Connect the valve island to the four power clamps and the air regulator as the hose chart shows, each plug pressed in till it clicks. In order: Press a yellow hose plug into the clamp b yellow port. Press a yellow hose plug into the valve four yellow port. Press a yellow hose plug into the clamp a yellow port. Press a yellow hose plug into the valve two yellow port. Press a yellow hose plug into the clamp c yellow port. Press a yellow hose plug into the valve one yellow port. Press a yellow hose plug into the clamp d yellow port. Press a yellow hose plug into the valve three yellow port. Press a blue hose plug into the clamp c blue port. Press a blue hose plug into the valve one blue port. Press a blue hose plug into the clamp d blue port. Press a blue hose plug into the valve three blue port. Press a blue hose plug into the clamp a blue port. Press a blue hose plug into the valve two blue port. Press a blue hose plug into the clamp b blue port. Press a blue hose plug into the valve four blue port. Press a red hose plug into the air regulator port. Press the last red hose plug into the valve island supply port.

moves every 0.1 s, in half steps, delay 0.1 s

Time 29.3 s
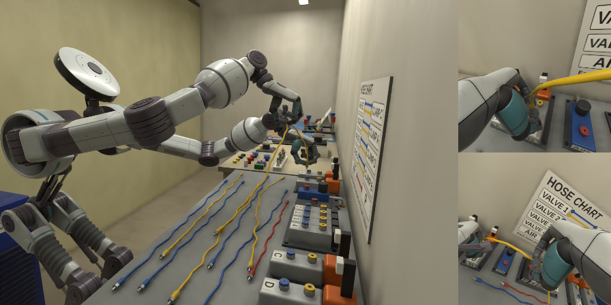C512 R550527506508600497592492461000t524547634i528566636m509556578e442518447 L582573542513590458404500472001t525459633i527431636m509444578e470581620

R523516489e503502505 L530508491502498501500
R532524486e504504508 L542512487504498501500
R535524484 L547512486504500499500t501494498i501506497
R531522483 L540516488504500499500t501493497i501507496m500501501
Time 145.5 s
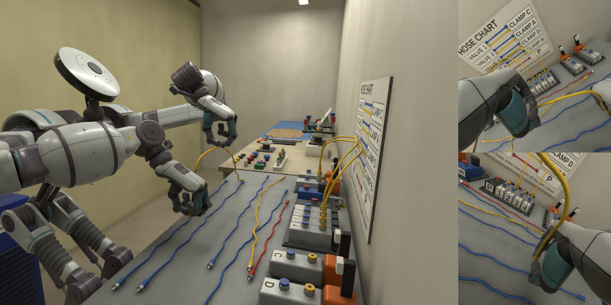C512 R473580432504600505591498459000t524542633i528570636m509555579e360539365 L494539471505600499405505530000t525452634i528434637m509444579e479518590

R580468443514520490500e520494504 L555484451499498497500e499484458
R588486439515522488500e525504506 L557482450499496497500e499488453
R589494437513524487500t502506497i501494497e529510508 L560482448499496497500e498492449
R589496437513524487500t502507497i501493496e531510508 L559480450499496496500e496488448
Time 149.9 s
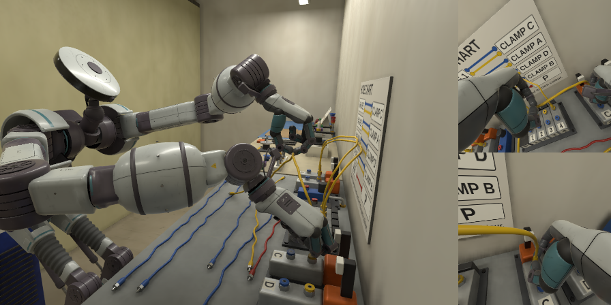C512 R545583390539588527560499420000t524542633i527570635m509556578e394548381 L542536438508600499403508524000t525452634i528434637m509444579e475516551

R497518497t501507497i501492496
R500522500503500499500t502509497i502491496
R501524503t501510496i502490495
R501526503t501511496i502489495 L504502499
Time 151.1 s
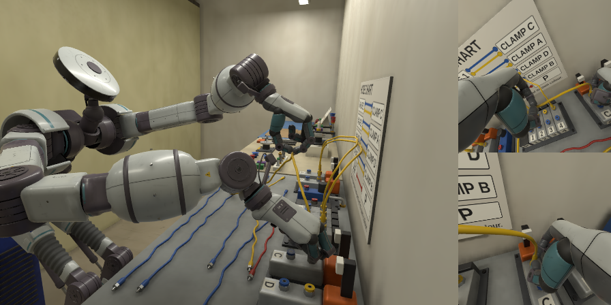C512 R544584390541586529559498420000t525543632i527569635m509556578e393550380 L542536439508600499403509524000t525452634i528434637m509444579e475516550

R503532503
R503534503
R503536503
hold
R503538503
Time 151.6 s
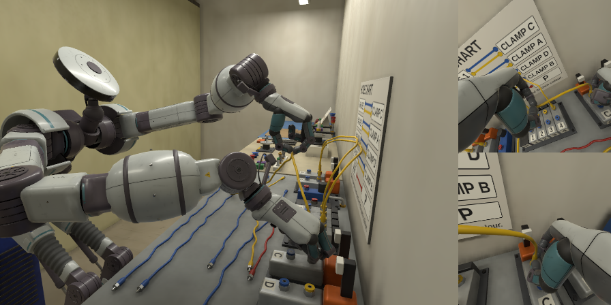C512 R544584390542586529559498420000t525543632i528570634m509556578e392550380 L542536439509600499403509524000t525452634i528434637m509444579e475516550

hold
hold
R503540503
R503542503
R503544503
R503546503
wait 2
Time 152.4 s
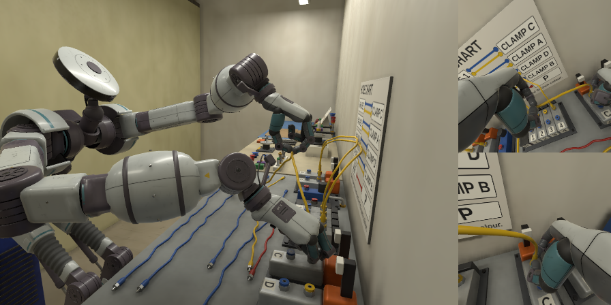C512 R544585390542586529559498420000t525543632i528570634m509556578e392551379 L542536439509600499403509524000t525452634i528434637m509444579e475516550

R504528501e502498501
R503514503
R503508503
R503502503
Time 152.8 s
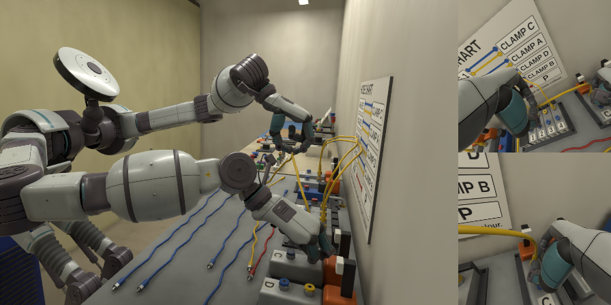C512 R544584390541587529559499420000t525543632i527570635m509556578e392549379 L542536438508600499403508524000t525452634i528434637m509444579e475516550

R503502503500500500500
hold
hold
R501500503
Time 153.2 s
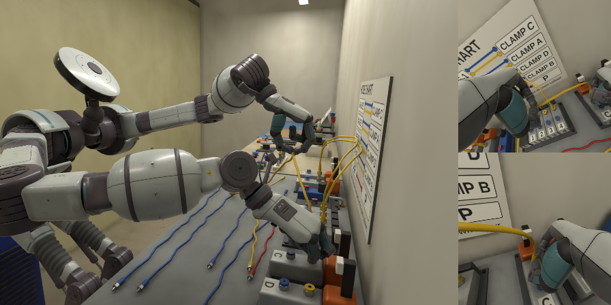C512 R544584390541587529559499419000t525543633i527569635m509556578e393549379 L542536438508600499403508524000t525452634i528434637m509444579e475516550

R501498503
R501496503
R501496503t501510495i502490494
Rt501511495i502489494
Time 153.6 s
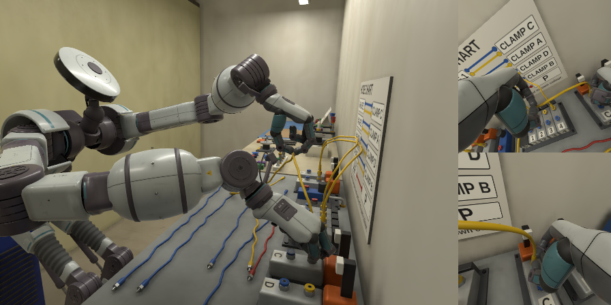C512 R545584390540587529559499420000t524543633i527569635m509556578e393549380 L543536438508600499403508524000t525452634i528434637m509444579e475516550

Rt502513494i503488493
R500496500t503514493i503486492
hold
Rt502515492i500485491
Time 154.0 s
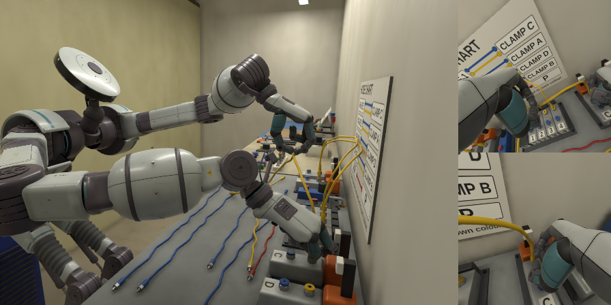C512 R545584390540587529559499420000t524543633i532568636m509556578e393549380 L542536438508600499403508524000t525452634i528434637m509444579e475516550

Rt503515492
Rt502512495i498488493
R502498501t501504498i497495497
R502500501t500500499i499501500
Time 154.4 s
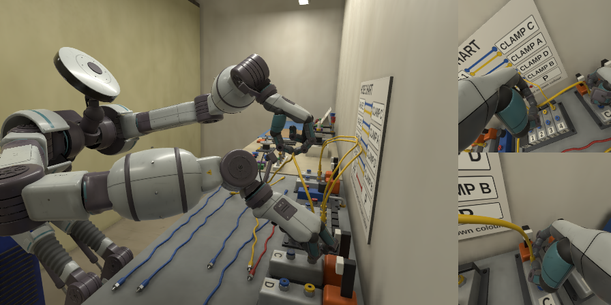C512 R545583390541587529559499420000t523543634i531568636m509556578e393549380 L542536438508600499403508524000t525452634i528434637m509444579e475516550

R500502500t501499500
Ri501502500
R500502500t501499500i500502500
Rt501497500i500505500m500500502
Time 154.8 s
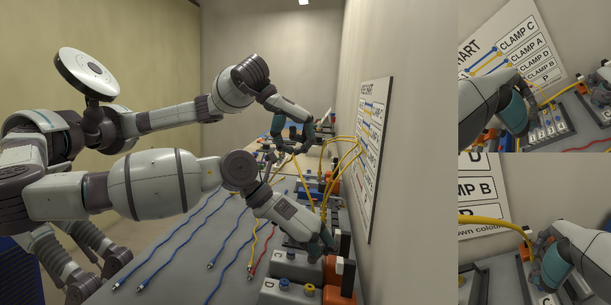C512 R545584390541587529559499420001t524542634i532570636m509556578e393549380 L542536438508600499403508524000t525452634i528434637m509444579e475516550

Rt500492500i498509500m500499505
R500502500i496508500m500498509
Rt500497500m500498509
Rt500501500i497501500m500499508
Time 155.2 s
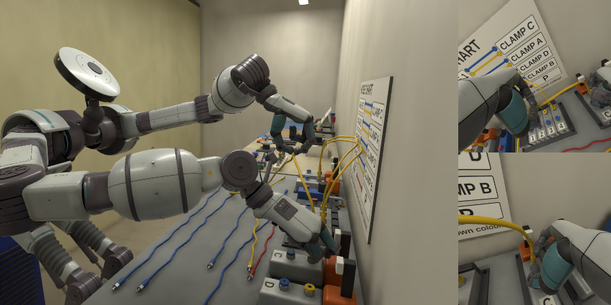C512 R545584390541587529559499420011t524535634i529579636m509554587e393549380 L543536438508600499403508524000t525452634i528434637m509444579e475516550

Rt500503500i498500500m500500506
R503500505
R504500508
R506500506
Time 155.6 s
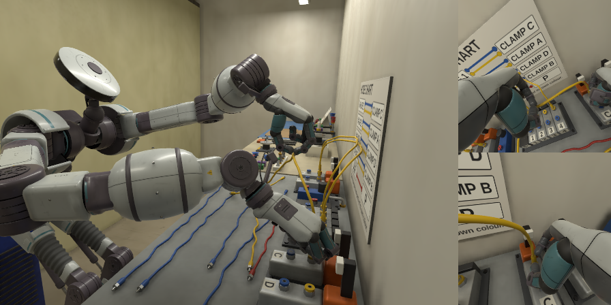C512 R545584391541587529559499420009t524538634i527579636m509554592e393549380 L542536438508600499403508524000t525452634i528434637m509444579e475516550

R503498503
R501498503
hold
hold
Rt500502500i500496500
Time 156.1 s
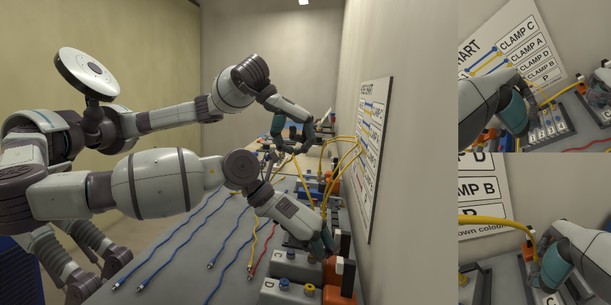C512 R546584392541587529559499420008t524538634i527579636m509554592e394549380 L542536438508600499403508524000t525452634i528434637m509444579e475516550

R500502500t500504500i500494500
hold
Rt500504500i501494500
Rt500503500i501494500
Ri500499499
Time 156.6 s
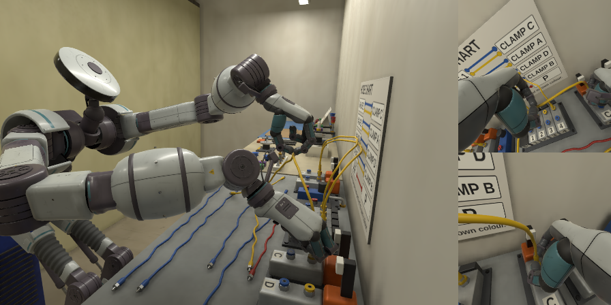C512 R546584392541587529559499420001t524542634i527572636m509554592e394549380 L542536438508600499403508524000t525452634i528434637m509444579e475516550

Rt500502498i500496497m500500499
Rt501506496i501492495m500500496
Rt501509495i502488494
Ri502489494m500500496
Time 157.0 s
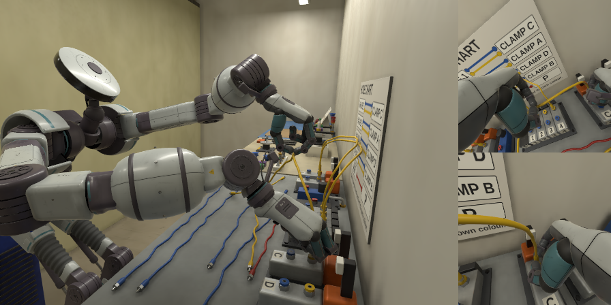C512 R546584391541587529559499420000t524543633i527572636m509554590e394549380 L543537438508600499403508524000t525452634i528434637m509444579e475516550

Rt501510496i502488494m500500496
Rm500500496
Rm500500496
Rm500500496
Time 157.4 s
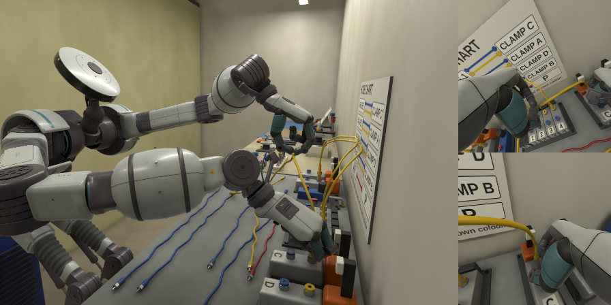C512 R546584391541587529559499420000t524543633i527572636m509554585e394549380 L543537438508600499403508524000t525452634i528434637m509444579e475516550

hold
Rm500500496
hold
hold
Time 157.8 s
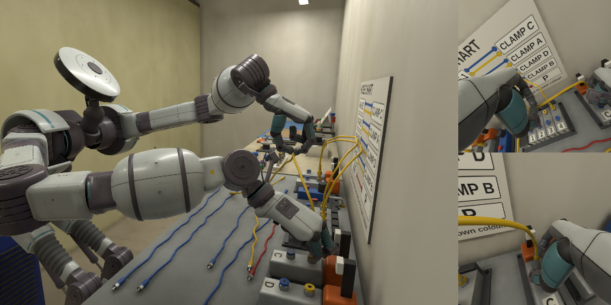C512 R546584391541587529559499420000t524543633i527572636m509554581e394549380 L543537438508600499403508524000t525452634i528434637m509444579e475516550

R498502499t502512494i503485491m500501498
R497502497
R497506497i503484491
R498510499
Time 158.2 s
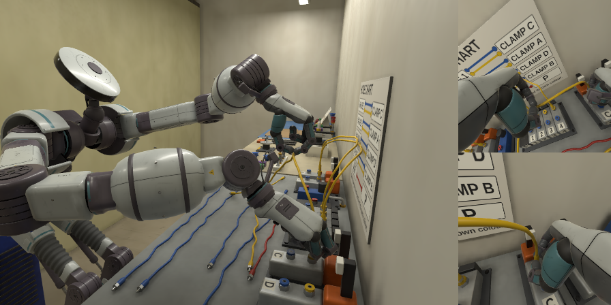C512 R546584391541587529560499420000t524543633i527571636m509555578e394550380 L543536438508600499403508523000t525452634i528434637m509444579e475516551

R498516499t502513494
R498522499
R498524499
R500526500
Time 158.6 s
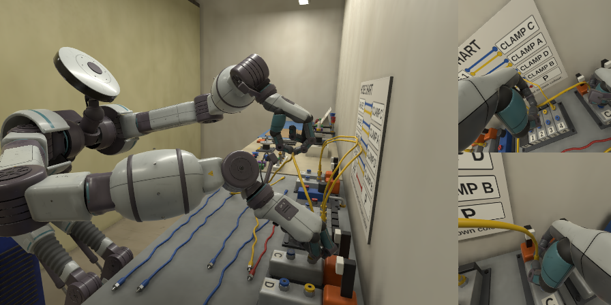C512 R545584391541586529559498420000t525543633i527571636m509555578e393550380 L542536438508600499403508524000t525452634i528434637m509444579e475516550

R500522500
hold
hold
hold
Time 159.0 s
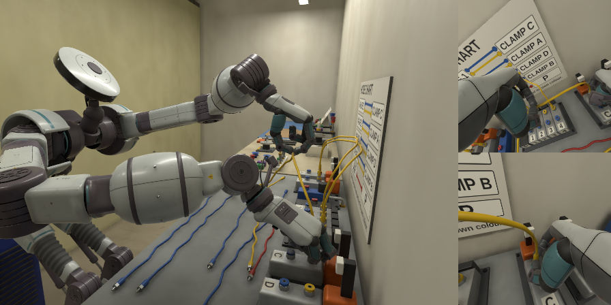C512 R545586391541587529559499420000t525543633i527571636m509555578e393551380 L542536438508600499403508524000t525452634i528434637m509444579e475516550

hold
R500508500
R500504500e500492500
R499500502
R499496502
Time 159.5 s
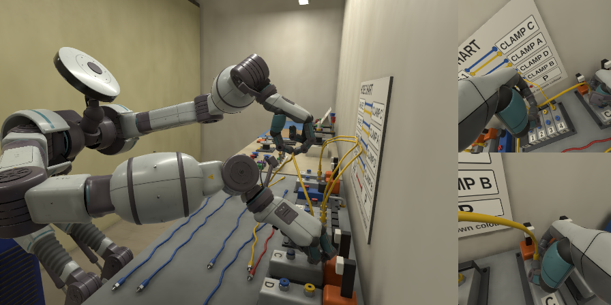C512 R545586391541587529559499420000t525543633i527571636m509555578e393550380 L542536438508600499403508524000t525452634i528434637m509444579e475516550

hold
hold
R500496500
hold
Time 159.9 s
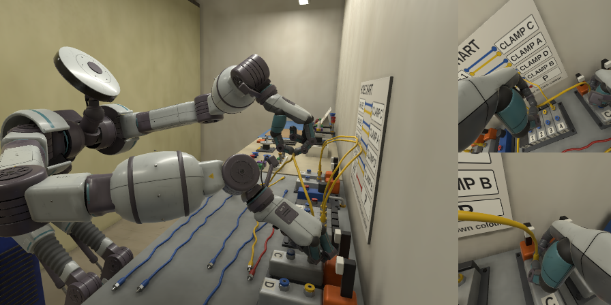C512 R545586391541587529559499420000t525543633i527571636m509555578e393550380 L543537438508600499403508524000t525452634i528434637m509444579e475516550

hold
R499496502
hold
R499492502
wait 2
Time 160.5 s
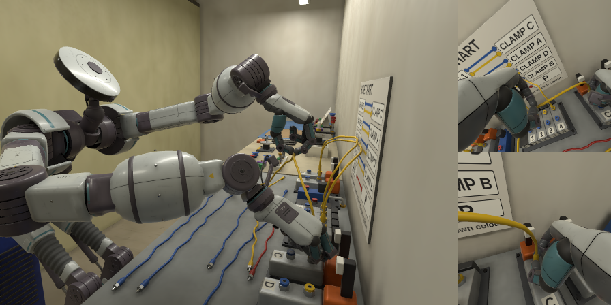C512 R546586391540587529559499420000t524543633i527571636m509555578e394550380 L543537438508600499403508524000t525452634i528434637m509444579e475516550

hold
R499492502
R499490502
R497490501
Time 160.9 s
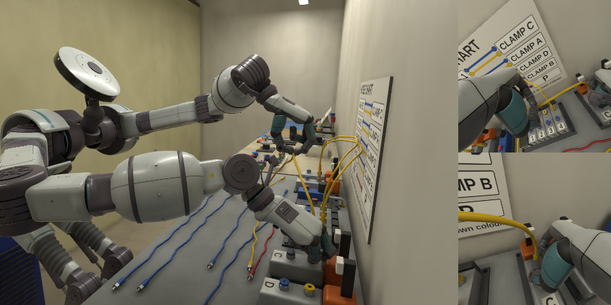C512 R546586391540587529559499420000t523543633i527571637m509555578e394549380 L543537438508600499403508524000t525452634i528434637m509444579e475516550

R497490501
R497490501
hold
hold
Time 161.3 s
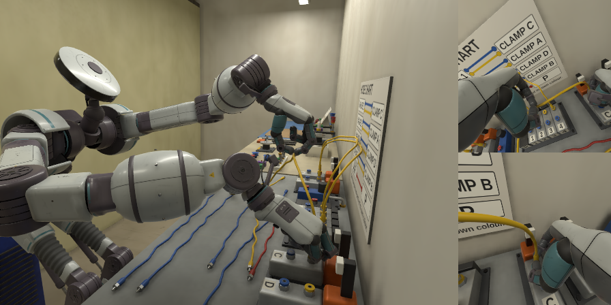C512 R546585391540587529559499420000t523543633i527571637m509555578e394549380 L543537438508600499403508524000t525452634i528434637m509444579e475516550

R497488501
hold
R497490501
R497492501
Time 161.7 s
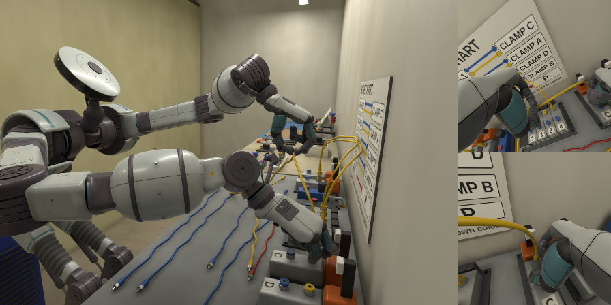C512 R546584391541587529559499420000t523543633i527571637m509555578e394549380 L543537438508600499403508524000t525452634i528434637m509444579e475516550

hold
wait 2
Rt502506497i502492495
R497496501499500502500t500499500i500499500
R497496501499500504500i500501500
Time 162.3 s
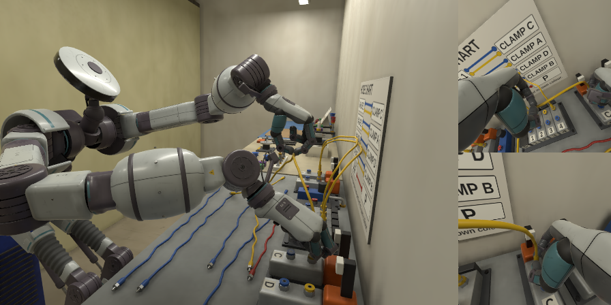C512 R546584391540587529559499420000t523543633i528571637m509555578e394549380 L543537438508600499403508524000t525452634i528434637m509444579e475516550

R497496501496500505500t500499500
R500498500495500509500t500499500i500501500
R500502500494500511500i500501500
R502502501495500509500t500495500i499505499m500500501
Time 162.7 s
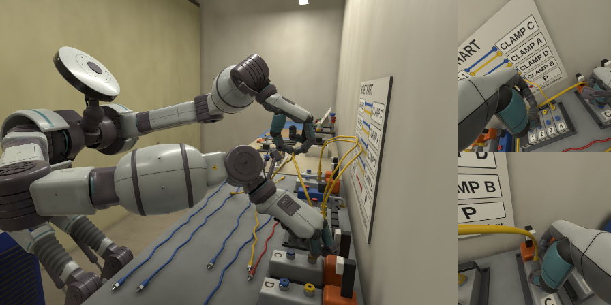C512 R545583391536590526560500420003t523541634i527573637m509555578e396547382 L542536438508600499403508524000t525452634i528434637m509444579e475516551

R502502501496500507500t501495500i499506499m500499507
Rt501497500i499504499m500498509
Rt501500500i500501499m500498509
Rt500502499m499500508
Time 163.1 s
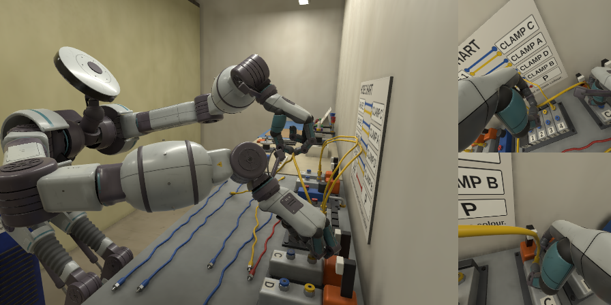C512 R545584391533591524560500420007t524538634i526577636m509553588e398546383 L542536438508600499403508524000t525452634i528434637m509444579e475516550

Rt500502500
Rm500501504
hold
R501502498
R501504498
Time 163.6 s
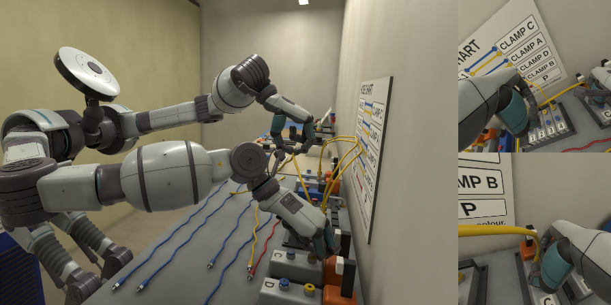C512 R546584391533591524560500420006t524539634i526577635m509554593e398546383 L542537438508600499403508524000t525452634i528434637m509444579e475516550

R501504498
hold
hold
R499500502t500501500i500499500
Rt500505500i500495500
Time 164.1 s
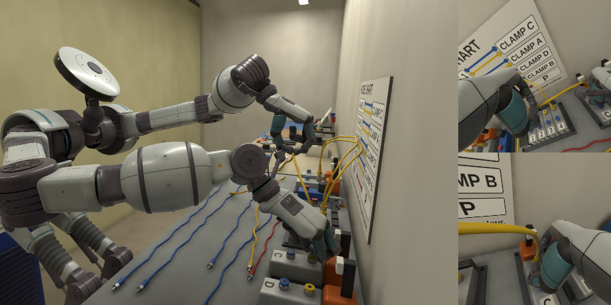C512 R546584391533591524560500420006t524539634i526577635m509554593e398547383 L542536438508600499403508524000t525452634i528434637m509444579e475516551

hold
Ri500495500
Rt500498499i500495500
Rt500499499i500499499
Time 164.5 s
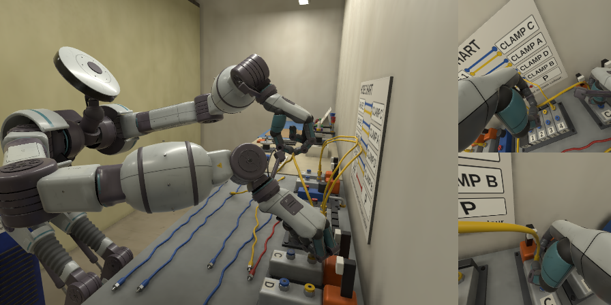C512 R546584391533591524560500420000t524543634i527573636m509554593e398547383 L542536438508600499403508524000t525452634i528434637m509444579e475516551

R500500500t501505497i501495497m500500498
Rt502512495i502492495m500499496
Rt502515493i502488493
Rm500500496
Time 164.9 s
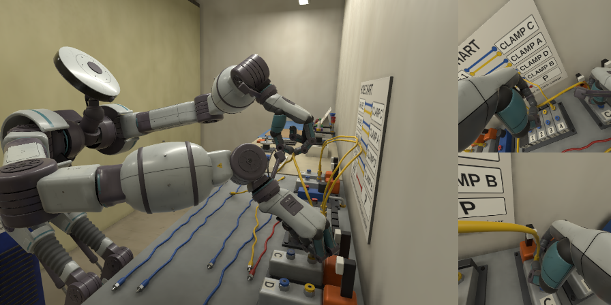C512 R546584391533591524559500420000t524543633i527572635m509553590e398547383 L543537438508600499403508524000t525452634i528434637m509444579e475516550

Rt501512495i502488494m500500496
Rt501508497i502492496m500500496
Rt501506498i501494497m500500496
Rm500500496
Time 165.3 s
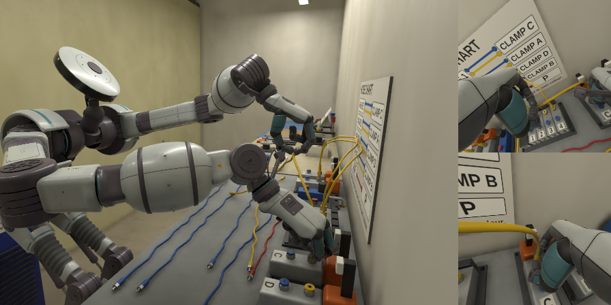C512 R545584391533591524559500420000t524543633i527572636m509554585e398547383 L542536438508600499403508524000t525452634i528434637m509444579e475516550

Rm500500496
Rm500500496
hold
R500498500m500501498
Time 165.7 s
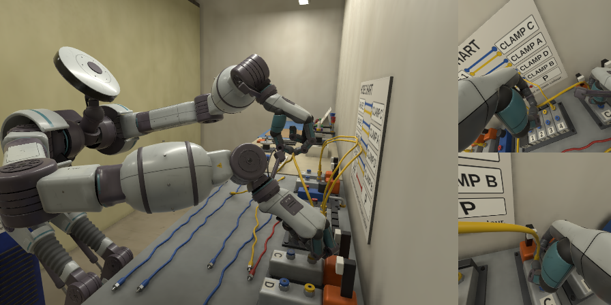C512 R546584391533591524560500420000t524543633i527572636m509554580e398547383 L542537438508600499403508524000t525452634i528434637m509444579e475516550

R500496500
R500494500
R499492502i501493496m500501499
R499490502t501508496i502491495
R500488500t501509496i502490495
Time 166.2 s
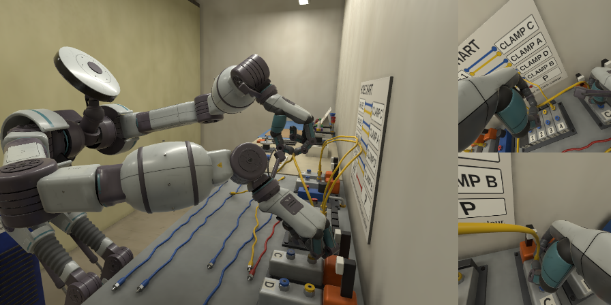C512 R546584391533591524559500420000t524543633i527571635m509555578e398546383 L543537438508600499403508524000t525452634i528434637m509444579e475516550

Rt502511495i502489494
Rt502512494i502488493
Rt503514493i503487492
R497492501
Rt503515493i503485492
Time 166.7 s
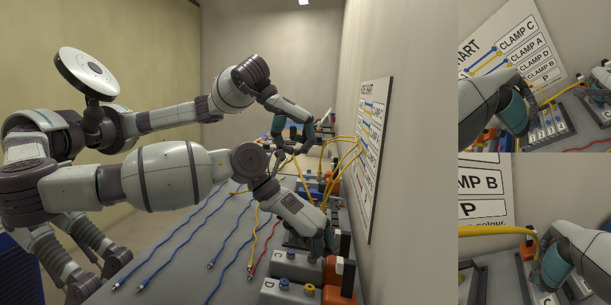C512 R546584391533591524559500420000t523544634i528571636m509555578e398546383 L543537438508600499403508524000t525452634i528434637m509444579e475516550

R497490501
hold
R497490501
hold
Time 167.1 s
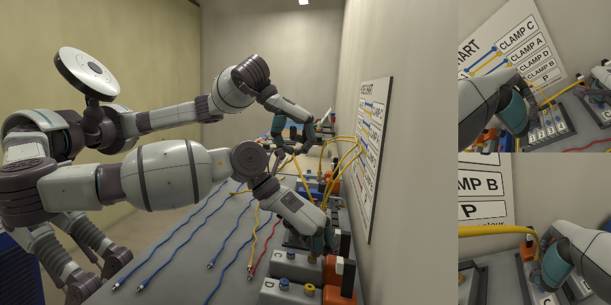C512 R546582391533591524559500420000t523544634i527571636m509555578e398546383 L543537438508600499403508524000t525452634i528434637m509444579e475516550

R498498499
hold
hold
hold
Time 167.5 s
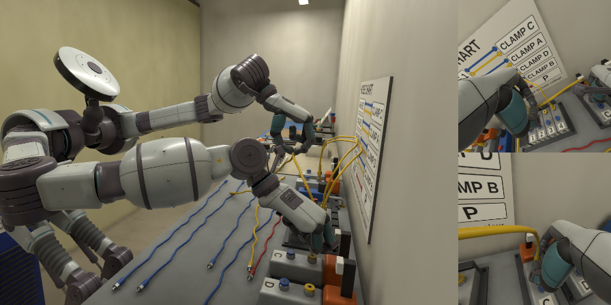C512 R545581391533591524559500420000t523544634i527571636m509555578e398546383 L542537438508600499403508524000t525452634i528434637m509444579e475516551

hold
hold
hold
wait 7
Rt505515493
